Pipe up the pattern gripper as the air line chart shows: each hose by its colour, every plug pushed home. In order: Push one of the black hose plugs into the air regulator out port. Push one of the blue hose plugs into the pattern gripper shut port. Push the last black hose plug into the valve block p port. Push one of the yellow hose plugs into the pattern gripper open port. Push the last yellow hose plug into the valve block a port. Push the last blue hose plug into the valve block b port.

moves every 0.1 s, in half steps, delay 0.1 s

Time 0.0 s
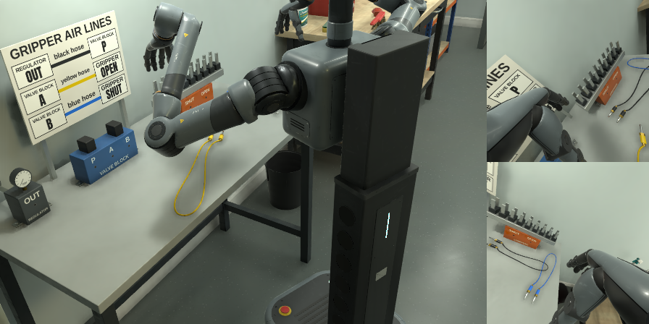C531 R531625669500600498441501581096t517487622i529606624m506607625r482607621e628606660 L427632616501600497559497419096t517513622i529394623m506393625r482393621e438646530

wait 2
Rr501490501
Rr504458495
Rr505437468
Rr504448448
Rr501475453
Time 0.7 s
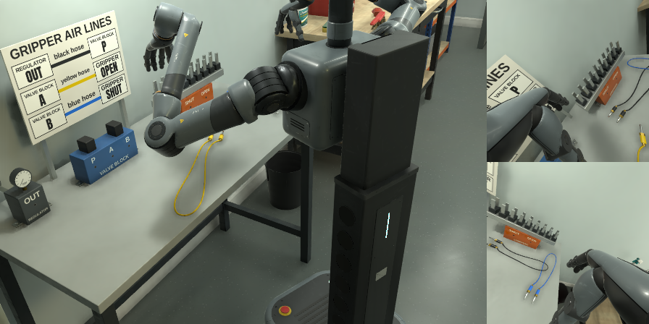C531 R531625669500600498441501581096t517487622i529606624m506607625r486565615e628606660 L427632616501600497559497419096t517513622i529394623m506393625r482393621e438646530

hold
Rr500500492
hold
Rt500506502i499494501m500494500 L503500488500508500500e500498483
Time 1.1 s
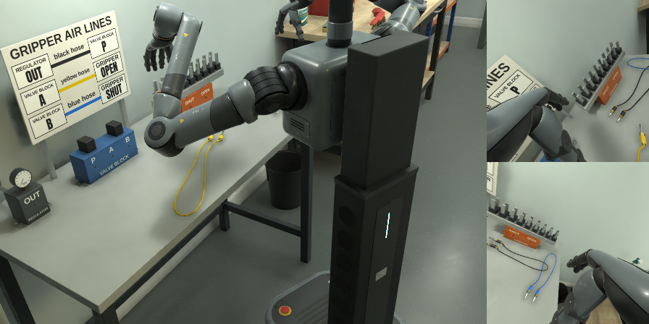C531 R531625669500600498441501581096t517487622i529606624m506607625r487540568e628606660 L427632616501600497559498419096t517513622i529394623m506393625r482393621e438646530

Rt500511502i499489501m500488500 L511500469500518500500e500494454
Rt500512502i499489501m500488500 L517500453500526500500e501488433
Rt500512500i499488500m500488500 L519498447500532500500e506488430
Rt500510500i499488500m500488500 L520498446500534500500e514504444
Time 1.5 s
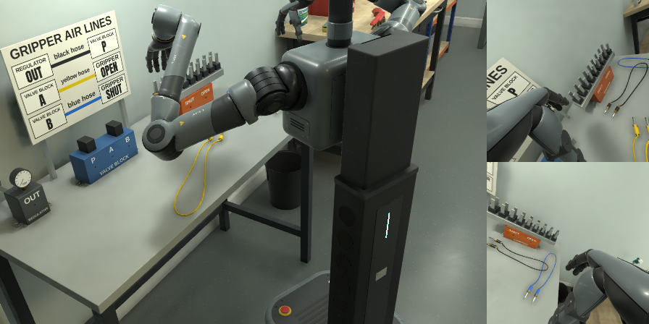C531 R531625670500600498441502581083t517497624i528595625m506597625r487540567e628606660 L429632611500600497549498413096t517513622i529394623m506393625r482393621e438645522

Rt500509500i499489500m500488500 L520500449500534500500e517512453
Rt500511500i499489500m500488500 L519500455498530499500e514506454
Rt500510500i499489500m500488500 L514500461498524499500e512500465
Rt500509500i499488500m500488500 L508500474498516499500e508504481
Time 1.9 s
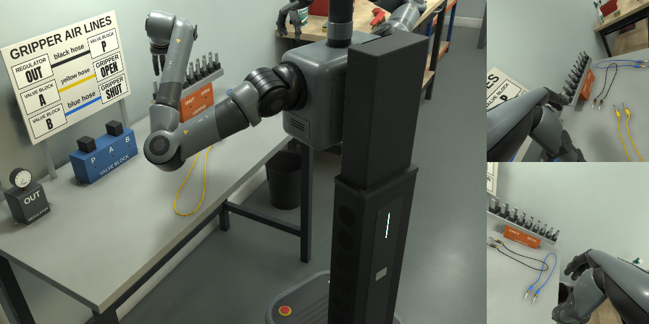C531 R531625669500600498441502581057t517509624i527582625m506582625r487540567e628606660 L433632600499600498526498403096t517513622i529394623m506393625r482393621e441646510

Rt500509500i499493500m500489500 L503500488e503504495
Rt500509500i499494500m500495500
Rt500500499i500498500
Rt501511497i499491498m500493498r500500498
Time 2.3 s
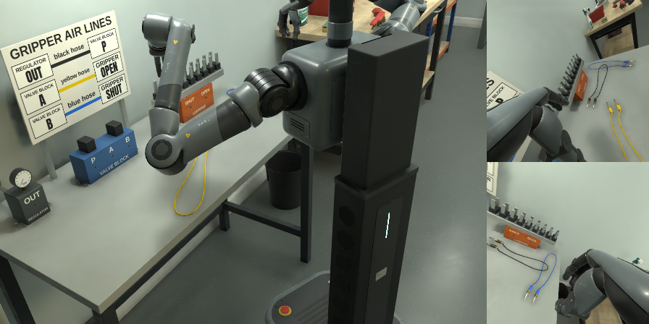C531 R531625669500600498441501581033t517520624i526571625m506569625r487540567e628606660 L434632596499600497519498402096t517513622i529394623m506393625r482393621e442646508

Rt500503500i500498500m500499500r500500499
Rt500508499i500496499m500497499 B500500503
Rt501516496i499493498m500493497r500501498 B500500510
Rt500501500i500501500m500500501r500500501 B500500521
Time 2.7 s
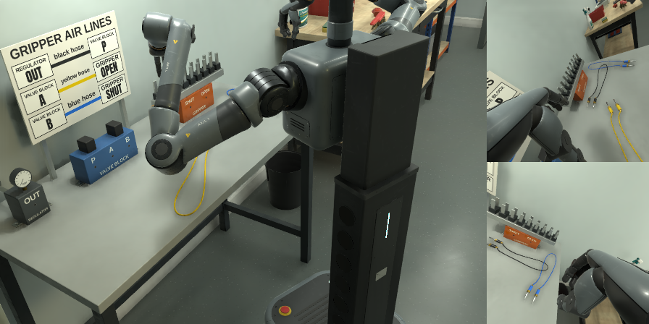C531 R531625669500600498441501580024t517526623i525566624m506566624r487540566e628606660 L434632596499600497519497402096t517513622i529394623m506393625r482393621e442646508

R498500499t499495501i500504501m500504501 B500500533
Rm500506502 L498500496 B500500543
B500500552
R497498498i500501500 B500500558
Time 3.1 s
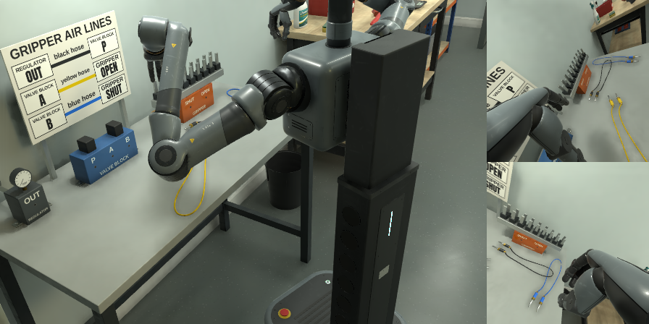C531 R520625666500600498434501575023t517527623i525567624m506567624r487540567e618606666 L430632585499600497528497404096t517513622i529394623m506393625r482393621e446646497

B500500565
B500500571
L501500498 B500500576
R499500497 B500500579
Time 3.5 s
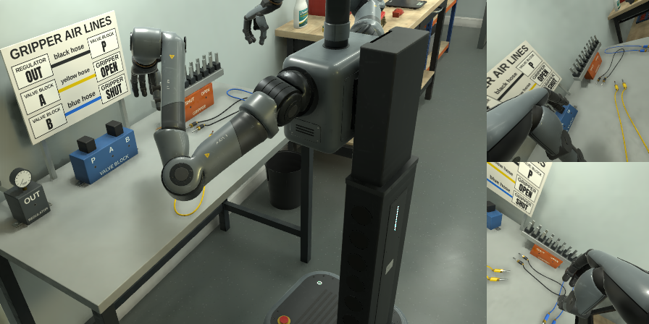C531 R498625656500600498421502561026t516526623i525567624m506568624r487540567e594606674 L425632559500600497546497411096t517513622i529394623m506393625r482393621e458646476

B500500581
B500500582
B500500580
B500500577
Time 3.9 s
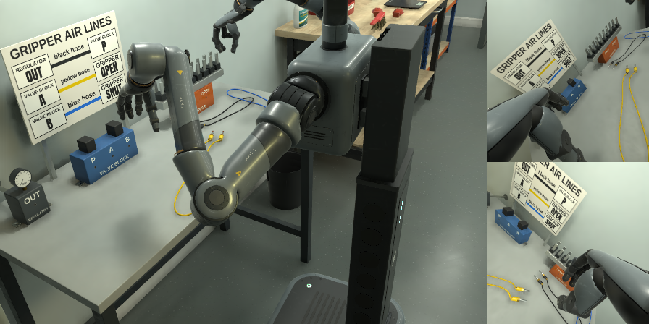C531 R474625638501600498409502540026t516525623i525567624m506568624r487540567e563606678 L426632526501600497565497424096t517513622i529394623m506393625r482393621e478646454

B500500573
B500500567
B500500560
B500500553
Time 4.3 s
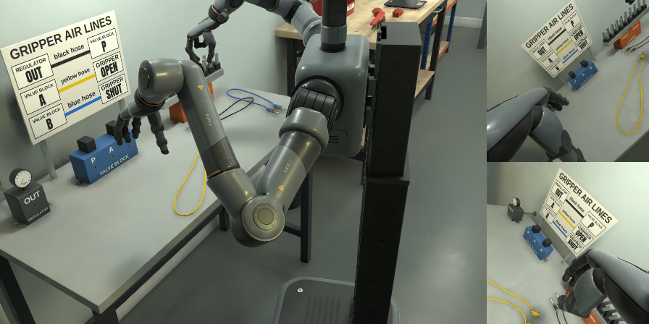C531 R456625616501600498402502519026t516525623i525567624m506568624r487540567e534606675 L434632497501600497580497441096t517513622i529394623m506393625r482393621e501646437

R501500503 B500500545
B500500535
R502500504 L499500502 B500500525
B500500515
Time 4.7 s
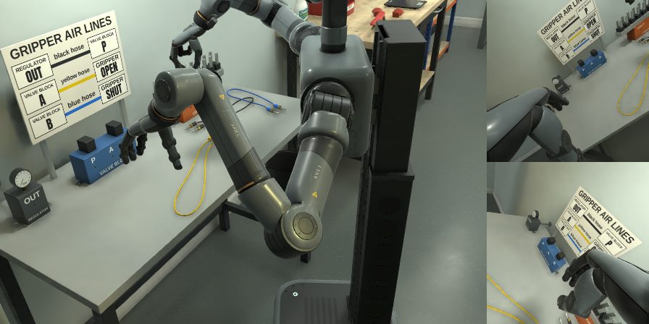C531 R448625601501600499400502505026t516525623i525567624m506568624r487540567e516606670 L443632480502600498588497452096t517513622i529394623m506393625r482393621e516646430

L499498504
hold
hold
hold
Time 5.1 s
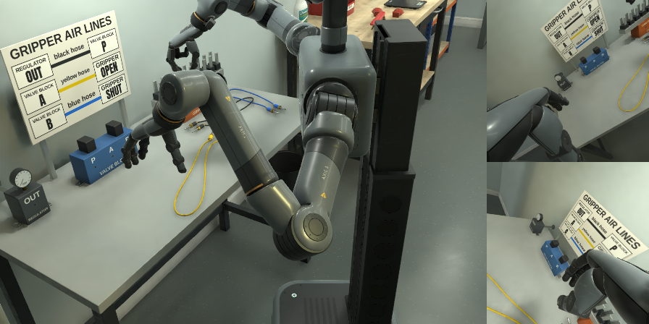C531 R446625598501600499400501503026t516525623i525567624m506568624r487540567e513606669 L444632477502600498589497455096t517513622i529394623m506393625r482393621e519646429

hold
R500522522500506500500
R499548545497514501500
R500566565497520501500
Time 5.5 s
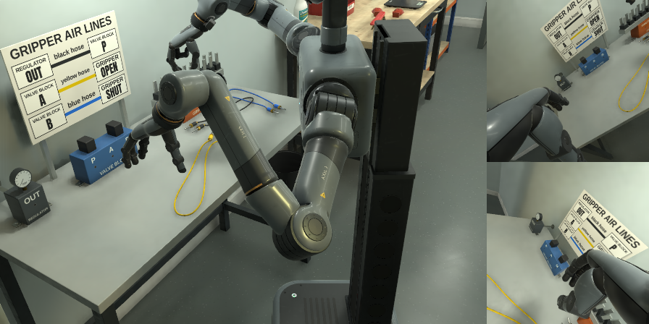C531 R446627600502600499400502505026t516525623i525567624m506568624r487540567e515606670 L444632477502600498589497455096t517513622i529394623m506393625r482393621e519646429

R500576572497522501500
R497582575494524501500
R496582577494524501500
R498582578497524501500
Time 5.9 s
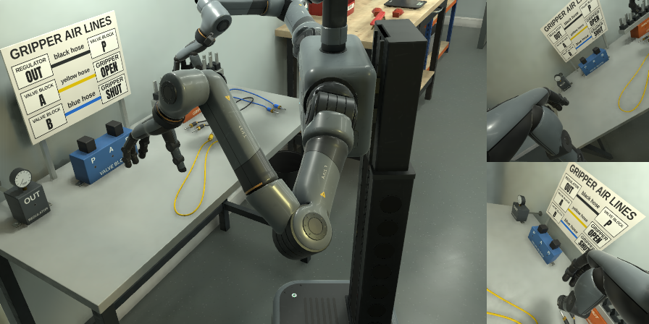C531 R446643615501600495402502521026t516525623i525568624m506568624r487540567e533601673 L444632477502600498589497455096t517513622i529394623m506393625r482393621e519646429

R500582579496526502500
R500582579496526502500 L500500500
R500586582498526503500
R500586579498524503500
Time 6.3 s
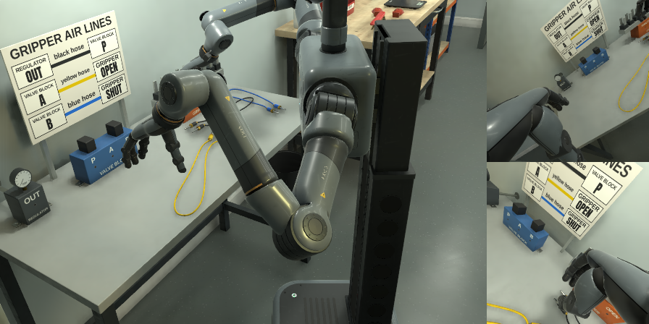C531 R446661631499600492408502539026t516525623i525568624m506568624r487540567e542591671 L444632477502600498589497455096t517513622i529394623m506393625r482393621e519646429

R500584575496524502500
R501580563497522501500
R501576549499518502500
R501564527
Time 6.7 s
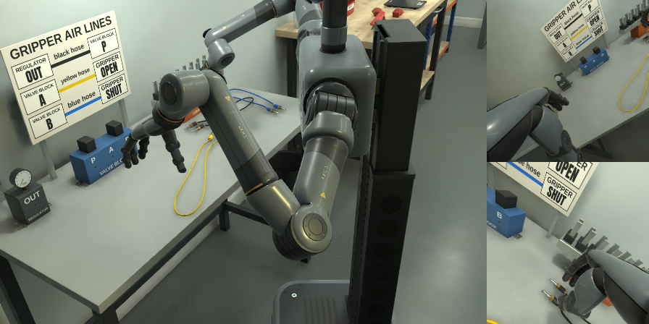C531 R446679647496599490416502554026t516525623i525568624m506568624r487540567e541594672 L444632477502600498589497455096t517513622i529394623m506393625r482393621e519646429

R501548513502504501500 L500500500
R501526503
R500508500
hold
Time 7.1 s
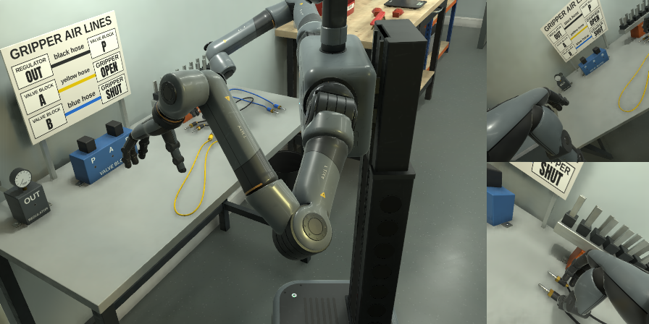C531 R446690651495599490418501558026t516525623i525568624m506568624r487540567e540601674 L444632477502600498589497455096t517513622i529394623m506393625r482393621e519646429

hold
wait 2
R498498499
hold
hold
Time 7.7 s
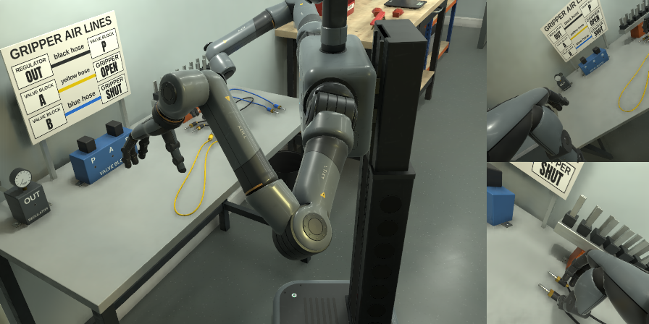C531 R446690651495599491419501558026t516525623i525568624m506568624r487540567e540602674 L444632477502600498589497455096t517513622i529394623m506393625r482393621e519646429

hold
R501520498
R499538497498502499500
R500546500498504499500
R500540500
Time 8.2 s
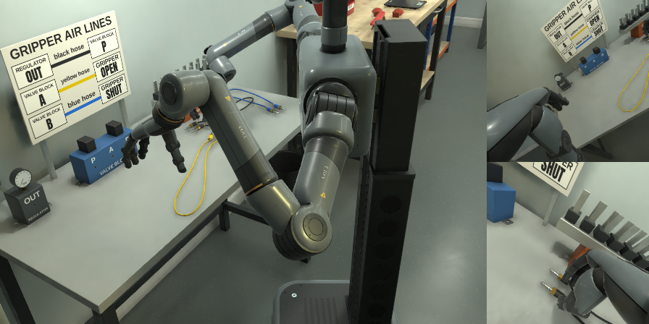C531 R446694651495599490419502558026t516525623i525568624m506568624r487540567e539605675 L444632477502600498589497455096t517513622i529394623m506393625r482393621e519646429

R501532498
R501522498
R501514498
hold
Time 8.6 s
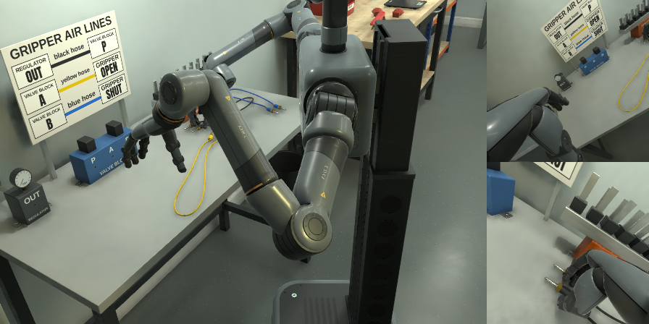C531 R445700650494599490420501559025t516525623i525568624m506567624r487540567e538611676 L444631477502600498589497455096t517513622i529394623m506393625r482393621e519646429

Rm500501501
hold
hold
R503512499497500498500m500503501
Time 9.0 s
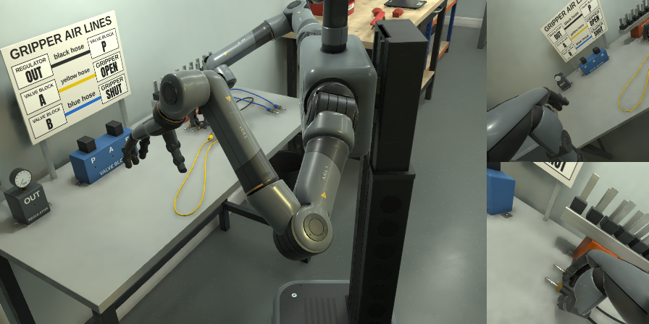C531 R445700651494599491420500560025t516525623i525568624m506566624r487540567e538611676 L445632477502600498589497455096t517513622i529394623m506393625r482393621e519646429

hold
R502510501m500503501
R502504501
R503502499m500502502
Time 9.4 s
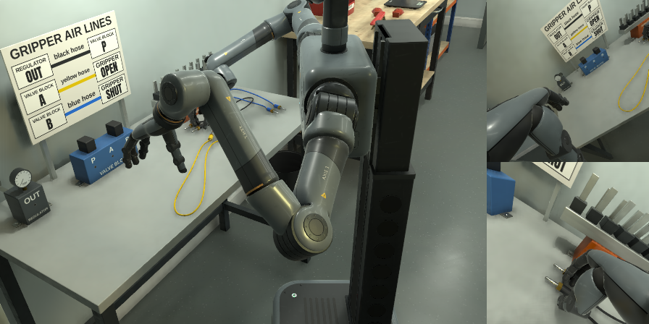C531 R445700650493599491420500560026t516525623i525568624m506567624r487540567e538611676 L445632477502600498589497455096t517513622i529394623m506393625r482393621e519646429

R505502496
R509502494
R512502493
R510502492
